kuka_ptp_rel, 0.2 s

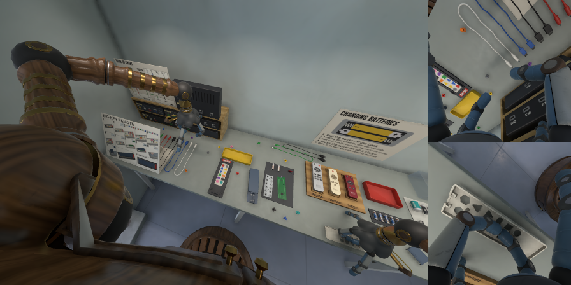R joints 96 88 -131 116 68 -55 -56, 381 -567 5, 1 0 -100, 11 99 0, 0, tips 0 -9 162, 129 0 170, 0 9 162, -131 0 169. L joints 61 103 -114 113 93 -63 -42, 604 357 190, -1 0 -100, 1 100 0, 60, tips 0 40 171, 146 0 158, 0 -40 171, -145 0 158. Torso joints 399. Base. Head 20 52. Camera 106 25 837, 58 21 -78, 34 -94 0

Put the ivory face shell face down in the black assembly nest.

R: PTP_REL {A1 0.12, A2 0.55, A3 0.46, A4 0.61, A5 0.47, A6 -0.30, A7 0.07}
R: SET_index({index_x -3.1, index_y 0.0, index_z 1.7})
R: SET_ring({ring_x 2.8, ring_y 0.0, ring_z 1.2})
L: GRIP(60.3)
L: SET_ring({ring_x -0.3, ring_y 0.0, ring_z -1.3})
